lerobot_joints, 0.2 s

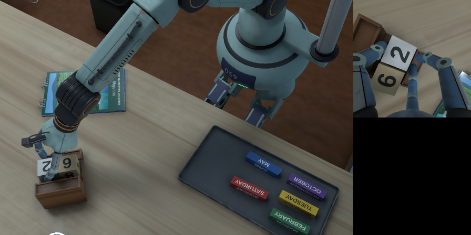R joints 6 42 66 -20 35 137, 705 -135 84, 41 -27 -87, -61 -79 -5, 44, tips 0 -58 148, 12 9 146, -13 9 146. Torso joints 155. Base. Camera 849 446 967, -43 -39 -82, -67 75 0
{"j1.pos": 6.3, "j2.pos": 42.3, "j3.pos": 66.4, "j4.pos": -20.5, "j5.pos": 35.1, "j6.pos": 136.5, "grip.pos": 31, "thumb_x.pos": 0.0, "thumb_y.pos": -58.5, "thumb_z.pos": 147.6, "index_x.pos": 12.3, "index_y.pos": 8.7, "index_z.pos": 146.0, "middle_x.pos": -13.0, "middle_y.pos": 9.4, "middle_z.pos": 145.9, "t1.pos": 155.0, "forward.pos": 0.0, "left.pos": 0.0, "turn_left.pos": 0.0}

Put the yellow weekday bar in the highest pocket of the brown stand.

{"j1.pos": 6.4, "j2.pos": 42.2, "j3.pos": 66.5, "j4.pos": -20.4, "j5.pos": 35.1, "j6.pos": 136.4, "grip.pos": 30, "thumb_x.pos": 0.0, "thumb_y.pos": -56.9, "thumb_z.pos": 146.8, "index_x.pos": 11.9, "index_y.pos": 8.6, "index_z.pos": 145.9, "middle_x.pos": -12.7, "middle_y.pos": 8.8, "middle_z.pos": 145.9, "t1.pos": 155.0, "forward.pos": -0.2, "left.pos": -0.1, "turn_left.pos": 0.0}
